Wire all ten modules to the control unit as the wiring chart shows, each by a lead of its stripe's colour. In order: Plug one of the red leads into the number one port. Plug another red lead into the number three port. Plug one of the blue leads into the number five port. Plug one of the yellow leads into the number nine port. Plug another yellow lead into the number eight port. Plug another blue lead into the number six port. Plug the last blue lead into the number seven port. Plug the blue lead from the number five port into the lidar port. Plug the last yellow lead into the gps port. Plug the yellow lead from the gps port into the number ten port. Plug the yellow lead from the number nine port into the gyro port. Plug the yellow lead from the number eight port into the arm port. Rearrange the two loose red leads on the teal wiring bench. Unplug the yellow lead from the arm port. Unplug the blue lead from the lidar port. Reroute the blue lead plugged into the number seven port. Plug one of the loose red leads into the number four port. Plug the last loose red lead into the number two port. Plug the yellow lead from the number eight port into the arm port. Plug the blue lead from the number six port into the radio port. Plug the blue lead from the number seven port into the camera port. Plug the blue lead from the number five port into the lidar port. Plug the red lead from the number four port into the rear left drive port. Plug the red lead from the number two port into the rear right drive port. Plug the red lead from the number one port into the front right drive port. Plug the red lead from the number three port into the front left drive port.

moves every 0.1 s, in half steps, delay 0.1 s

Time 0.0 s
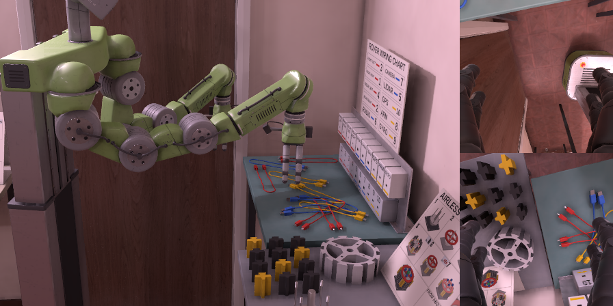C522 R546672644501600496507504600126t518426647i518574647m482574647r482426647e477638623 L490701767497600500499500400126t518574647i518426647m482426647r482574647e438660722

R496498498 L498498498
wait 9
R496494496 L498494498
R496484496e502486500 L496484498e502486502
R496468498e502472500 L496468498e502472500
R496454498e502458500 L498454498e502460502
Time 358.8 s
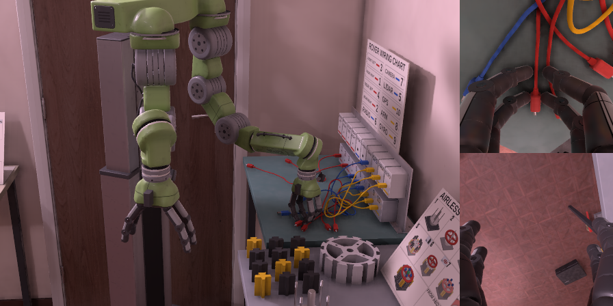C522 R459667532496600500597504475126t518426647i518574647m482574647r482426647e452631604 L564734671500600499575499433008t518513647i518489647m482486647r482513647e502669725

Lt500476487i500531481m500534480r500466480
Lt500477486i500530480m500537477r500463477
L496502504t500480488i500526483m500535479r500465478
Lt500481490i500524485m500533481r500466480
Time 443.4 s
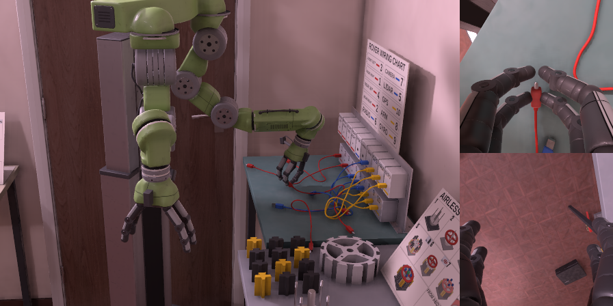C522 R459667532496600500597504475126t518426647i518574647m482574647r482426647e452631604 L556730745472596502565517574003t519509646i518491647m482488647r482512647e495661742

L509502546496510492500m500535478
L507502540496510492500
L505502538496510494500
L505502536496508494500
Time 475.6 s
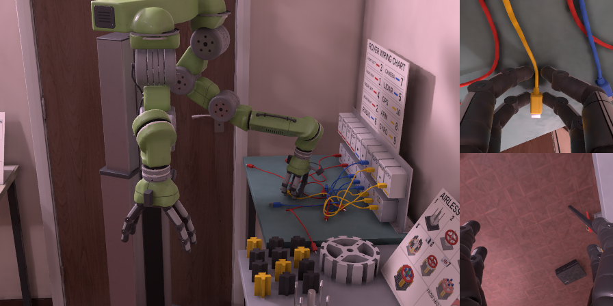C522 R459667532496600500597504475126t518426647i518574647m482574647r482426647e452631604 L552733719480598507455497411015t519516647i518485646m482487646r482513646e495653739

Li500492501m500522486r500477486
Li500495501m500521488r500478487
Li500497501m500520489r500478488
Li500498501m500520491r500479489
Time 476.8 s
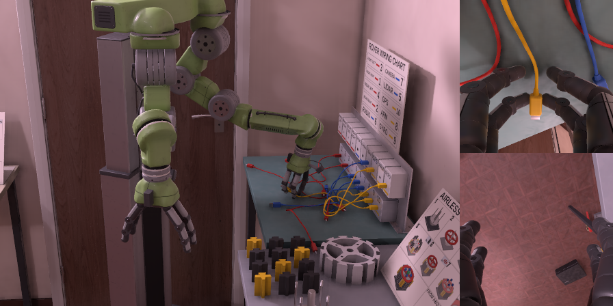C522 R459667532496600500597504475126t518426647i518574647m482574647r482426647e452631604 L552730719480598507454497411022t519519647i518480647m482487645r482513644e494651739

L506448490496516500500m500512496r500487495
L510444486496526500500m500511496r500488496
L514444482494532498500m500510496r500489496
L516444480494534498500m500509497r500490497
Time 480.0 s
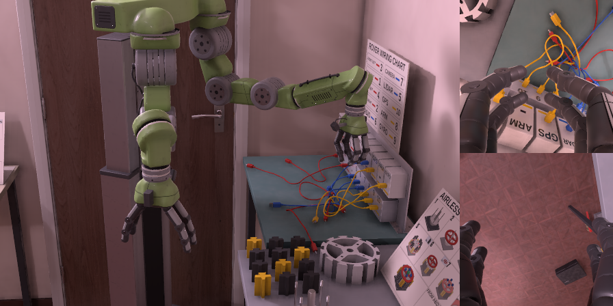C522 R459667532496600500597504475126t518426647i518574647m482574647r482426647e452631605 L596681679502600502441500581022t519519647i518481647m482482647r482518646e532634712

L544508481500536496500
L546510483498538496500
L544516483498536496500
L538522487500528498500
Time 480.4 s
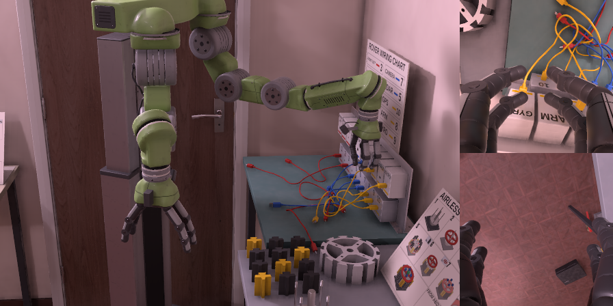C522 R459667532496600500597504475126t518426647i518574647m482574647r482426647e452631605 L609684674504600501469500595022t519519647i518481647m482482647r482518646e542631707

L530526491500520498500
L520526498
L510524502498504496500
L504520504
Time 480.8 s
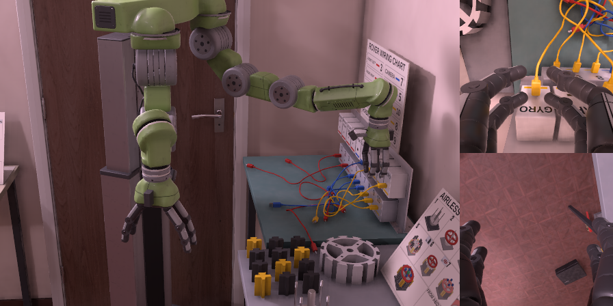C522 R459667532496600500597504475126t518426647i518574647m482574647r482426647e452631605 L615689671504600501481500598022t519519647i518481647m482482647r482518646e546631706

L502516504
L502512504
L502508504
L500506504
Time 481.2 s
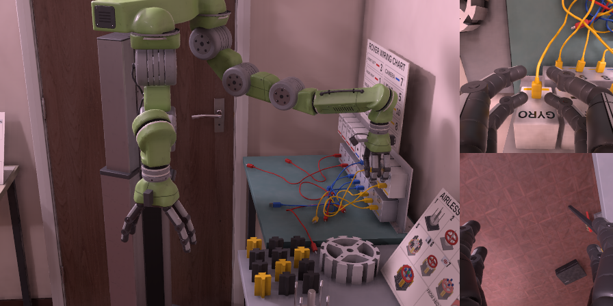C522 R459667532496600500597504475126t518426647i518574647m482574647r482426647e452631605 L616692671505600500481501598022t519519647i518481647m482482647r482518646e546632706

hold
hold
hold
hold
L496496510t500501500i500499500m500498500r500502500
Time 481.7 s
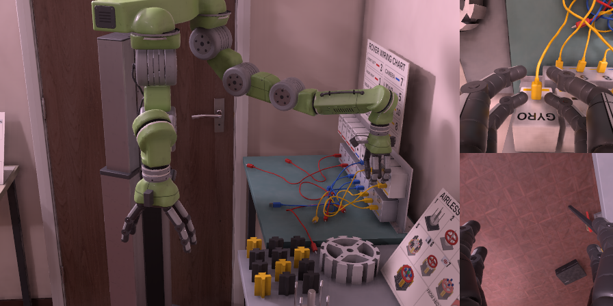C522 R459667532496600500597504475126t518426647i518574647m482574647r482426647e452631605 L616693672505600500481501598022t519519647i518481647m482482647r482518646e546632706

L494492518
L493486532
L489480546
L487478564
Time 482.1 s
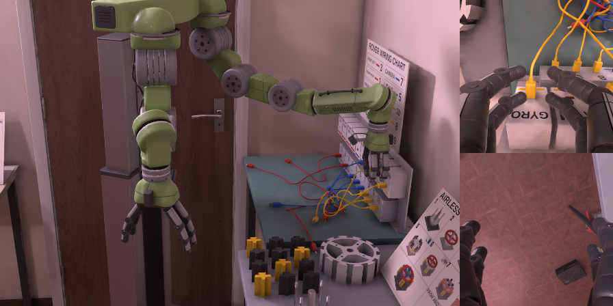C522 R459667532496600500597504475126t518426647i518574647m482574647r482426647e452631605 L616691676506600500481501598024t519520647i518480647m482480647r482520646e544635709

L487482576
L490488586
L490496590
L492498590
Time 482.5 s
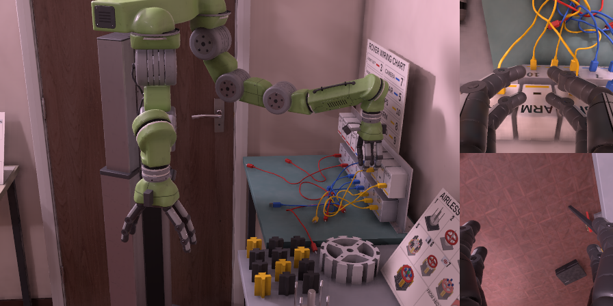C522 R459667532496600500597504475126t518426647i518574647m482574647r482426647e452631605 L613688692506600500481501598024t519520647i518480647m482480647r482520646e540640719

L492500586500502502500
L493504578
L495510568
L497516558502500502500
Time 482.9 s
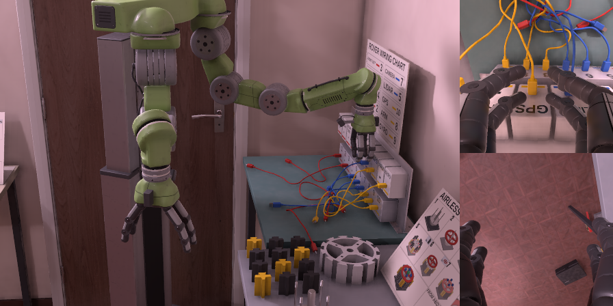C522 R459667532496600500597504475126t518426647i518574647m482574647r482426647e452631604 L612689709506600499482502598024t519520647i518480647m482480647r482520646e537643727

L499518548
L499516536
L499512528
L498506518
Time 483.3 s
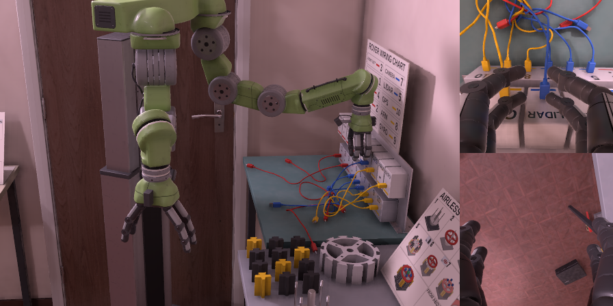C522 R459667532496600500597504475126t518426647i518574647m482574647r482426647e452631604 L612692717505600500482501598024t519520647i518480647m482480647r482520646e536645730

L500502512
L500502508
hold
hold
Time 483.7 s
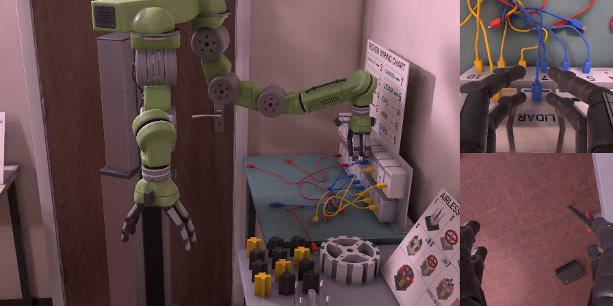C522 R459667532496600500597504475126t518426647i518574647m482574647r482426647e452631604 L612693720505600500482501598024t519520647i518480647m482480647r482520646e536646731

hold
L498502502
L498506502
L498512502
L498516502
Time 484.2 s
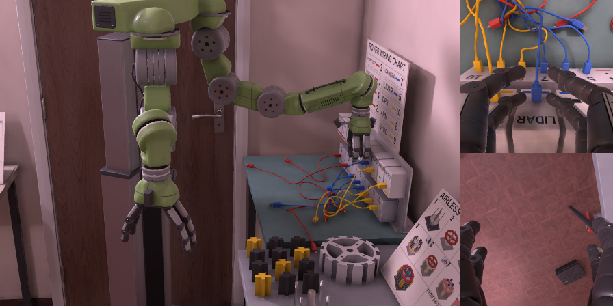C522 R459667532496600500597504475126t518426647i518574647m482574647r482426647e452631604 L612694719505600500482501598024t519520647i518480647m482480647r482520646e536646731

L496518502
L496520502
L498514502
L500508504
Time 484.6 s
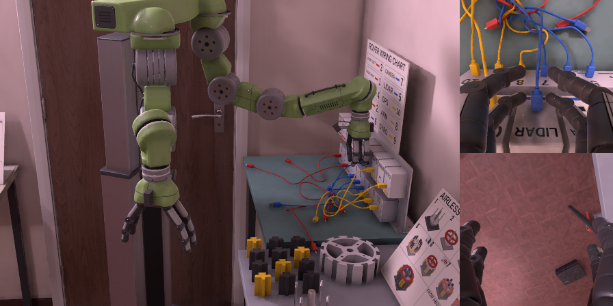C522 R459667532496600500597504475126t518426647i518574647m482574647r482426647e452631604 L612698719505600501482500598024t519520647i518480647m482480647r482520646e535648731

hold
hold
hold
Lt500495500i500506500m500505500r500495500
hold
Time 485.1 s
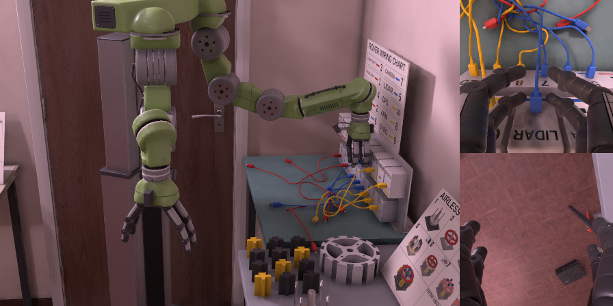C522 R459667532496600500597504475126t518426647i518574647m482574647r482426647e452631604 L612699720505600500482500598024t519520647i518480647m482480647r482520646e535649731

Lt500495500i500506500m500505500r500495500
Lt500495500i500506499m500505500r500495500
Lt500495500i500506500m500505500r500495500
Lt500495500i500506500m500501500r500499500
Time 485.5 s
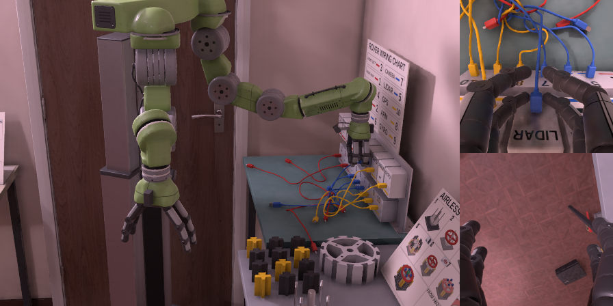C522 R459667532496600500597504475126t518426647i518574647m482574647r482426647e452631604 L612699720505600500482500598007t519512647i518488647m482485647r482515647e535649731

Lt500495500i500505500r500500499
Lt500495500i500506499
L498500502t500495500
Lt500493497i500511495m500513495r500487496
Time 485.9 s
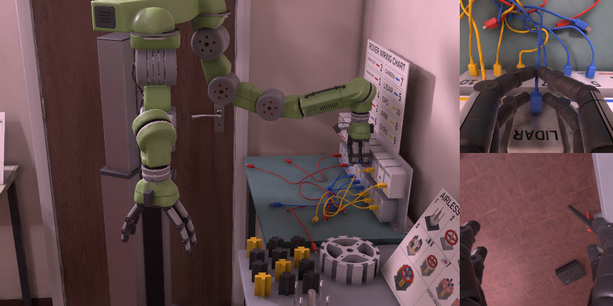C522 R459667532496600500597504475126t518426647i518574647m482574647r482426647e452631604 L612699719505600500482500598000t519507647i518493647m482485647r482516647e535649731

Lt500483490i500526485m500529486r500471487
Lt500474482i500538472m500541474r500459475
Lt500473481i500539469m500543470r500457471
Li500538470
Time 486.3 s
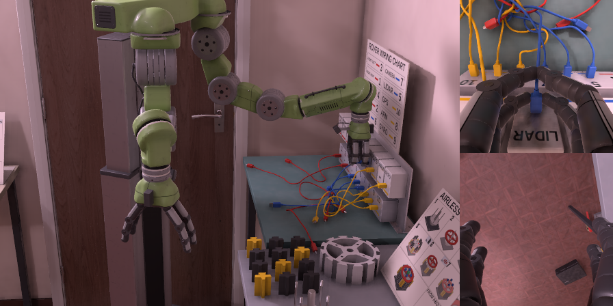C522 R459667532496600500597504475126t518426647i518574647m482574647r482426647e452631604 L612699720505600500482500598000t519505646i518497645m482488646r482513646e535649731

Lm500542471
hold
hold
hold
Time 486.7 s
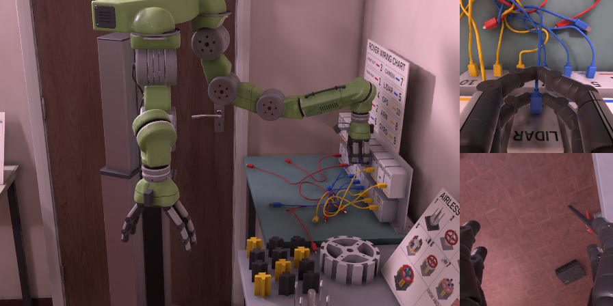C522 R459667532496600500597504475126t518426647i518574647m482574647r482426647e452631604 L612699720505600500482500598000t519505646i518497645m482488646r482513646e535649731

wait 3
L496498502
L494498500
L490498500
L486498500
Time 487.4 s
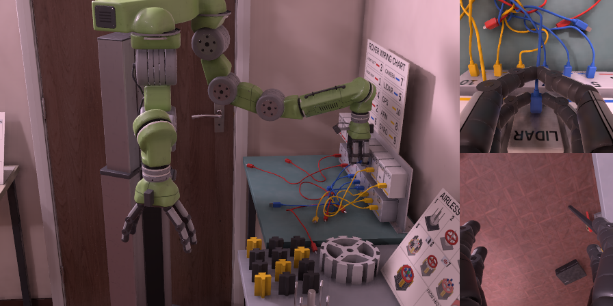C522 R460666532496600500597504475126t518426647i518574647m482574647r482426647e452631604 L612699719505600500482501598000t519505646i518497645m482488646r482513646e534649731

L482500500
L480498500
L478498500
L480498500
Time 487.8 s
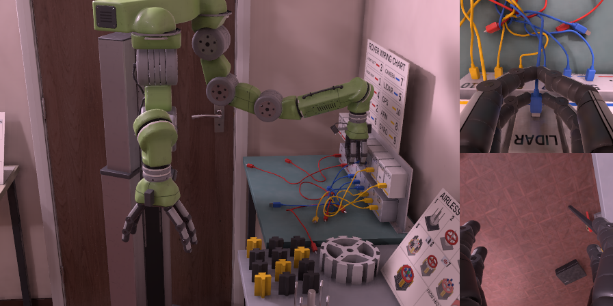C522 R459666532496600500597504475126t518426647i518574647m482574647r482426647e452631605 L609699719505600500482501598000t519505646i518497645m482488646r482513646e532650731

L486498500
L490502500
L494502502
L494500502
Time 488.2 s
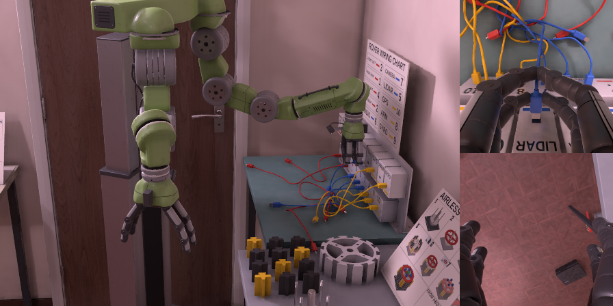C522 R459667532496600500597504475126t518426647i518574647m482574647r482426647e452631604 L606699719505600500482500598000t519505646i518497645m482488646r482513646e530651731

hold
hold
Le502510500
hold
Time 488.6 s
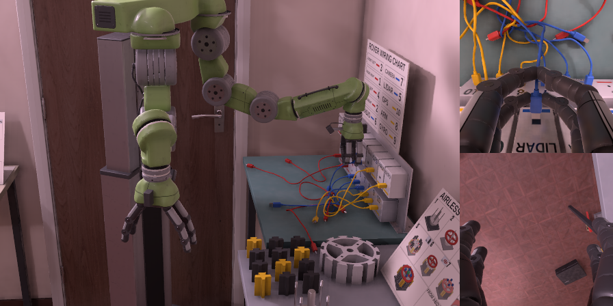C522 R459667532496600500597504475126t518426647i518574647m482574647r482426647e452631604 L606699719505600500482501598000t519505646i518497645m482488646r482513646e530651731

hold
hold
L496500504500498500500i500537471m500542472r500459472
L494498508500494500500t500480487i500529480m500534480r500466480
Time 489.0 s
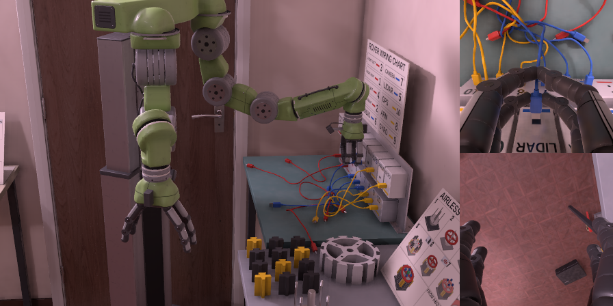C522 R459667532496600500597504475126t518426647i518574647m482574647r482426647e452631604 L606699719505600500482500598000t519505646i518497645m482488646r482513646e530651731

L492496510500488500500t500494496i500510494m500517493r500482493
L490494514500484500500t500504501i500495501m500504500r500496500
L484494518498478502500t500505501i500492501m500502500r500497500
L482492522498472502500t500505501i500492502m500504500r500496500
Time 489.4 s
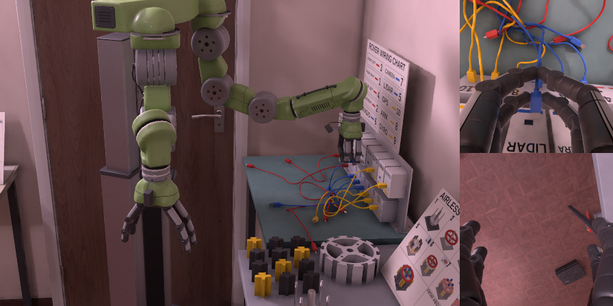C522 R459667532496600500597504475126t518426647i518574647m482574647r482426647e452631604 L603698721504600501470501595000t519508646i518494646m482486648r482514648e528651733

L480492526500468502500i500496501m500505499r500494499
L479492528500464502500t500501500m500506498r500493498
L479496528500464502500r500493498
L479500528498464502500t500499500m500508497r500492497
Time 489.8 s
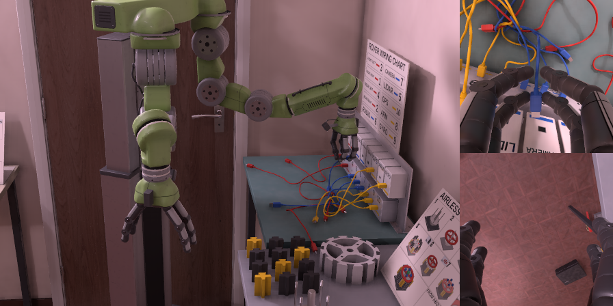C522 R459667532496600500597504475126t518426647i518574647m482574647r482426647e452631604 L598697727503600501447500585006t519511647i518489647m482486648r482514648e524650735

L480504526498464502500m500508497r500491497
L482508526500464502500m500509497
L483514528500464500500m500509496r500490496
L483516528500464500500m500510496
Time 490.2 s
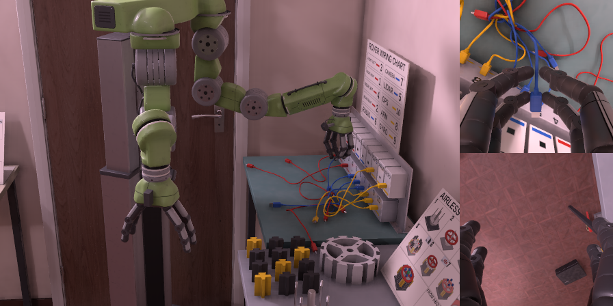C522 R459667532496600500597504475126t518426647i518574647m482574647r482426647e452631604 L594698731502600501429500570005t519510647i518489647m482486648r482514648e521650737

L483518528500464500500m500511496r500489496
L483518528500464500500m500511496r500489496
L482518526500464500500m500512495r500488495
L483516528500464500500m500513495
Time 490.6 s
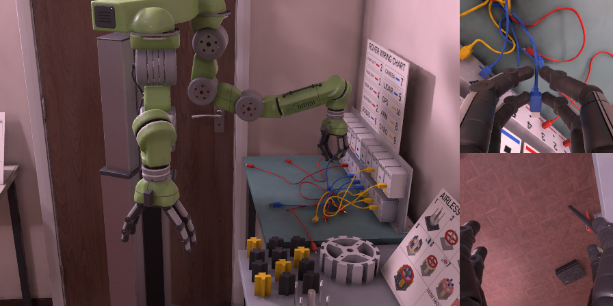C522 R459666532496600500597504475126t518426647i518574647m482574647r482426647e452631604 L589703737502600502411501546005t519510647i518489647m482486648r482513648e516652739

L482518526500464500500r500487495
L483518528500464500500m500514494
L483520528500464500500r500486494
L481524528500464500500m500515494r500485494
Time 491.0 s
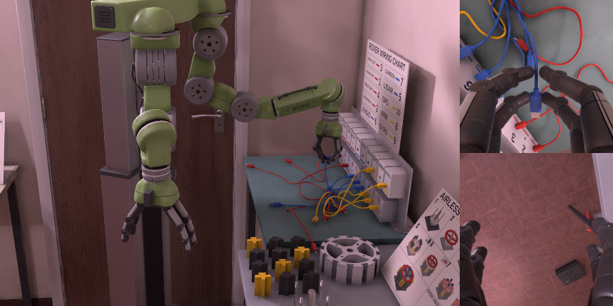C522 R459667532496600500597504475126t518426647i518574647m482574647r482426647e452631604 L585706741501600502403501524005t519510647i518489647m482486648r482513648e512653741

L481534528500464500500m500515494
L480540526500464500500m500516493r500484494
L478546524500466500500m500517493r500484493
L478548522500468500500r500483493
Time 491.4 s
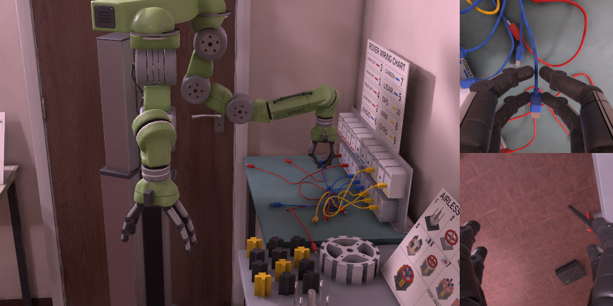C522 R459666532496600500597504475126t518426647i518574647m482574647r482426647e452631604 L579715746500600502400500494005t519510647i518489647m482487647r482513648e507657743

L482542518500474500500m500518493
L486534516500480500500m500518492r500482492
L490524512500488498500m500519492
L494514508500494500500r500481492
